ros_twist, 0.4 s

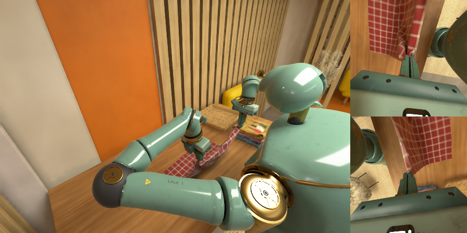R 363 -201 996, 0 18 -98, 100 0 0, 2. L 363 124 995, 0 -25 -97, -100 1 0, 2. Base. Camera 38 505 1477, 67 -55 -50, -66 -74 -6

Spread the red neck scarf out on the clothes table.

right_twist: {linear: {x: 0.004, y: 0.000, z: -0.001}, angular: {x: 0.00, y: 0.00, z: 0.00}}
right_gripper: {position: 0.000}
left_twist: {linear: {x: 0.000, y: 0.000, z: 0.000}, angular: {x: 0.00, y: 0.00, z: 0.00}}
left_gripper: {position: 0.000}
cmd_vel: {linear: {x: 0.000, y: 0.000}, angular: {z: 0.000}}
